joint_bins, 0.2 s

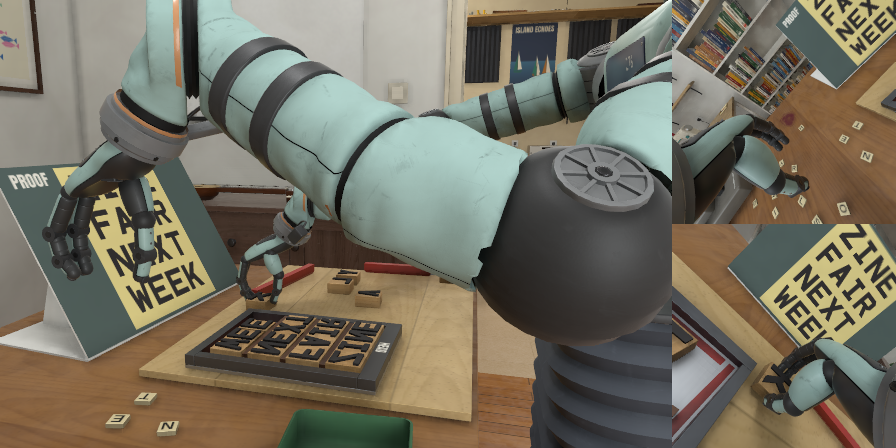R joints 78 27 -83 69 60 -69 97, 622 -46 43, 0 0 -100, 100 -4 0, 31, tips 13 17 104, 18 61 105, 3 61 105. L joints 39 55 -8 98 78 -98 53, 571 364 201, 0 0 -100, -100 0 0, 48, tips 13 -9 105, 18 -70 105, 4 -70 105. Torso joints 236. Base. Camera 261 720 313, 28 -94 -17, -96 -29 0

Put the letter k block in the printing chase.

133 137 125 137 134 139 110 51 128 128 128 128 128 128 128 128 128 128 128 128 128 128 128 128 155 128 128 128 128 128 128 128 128 128 128 128 128 128
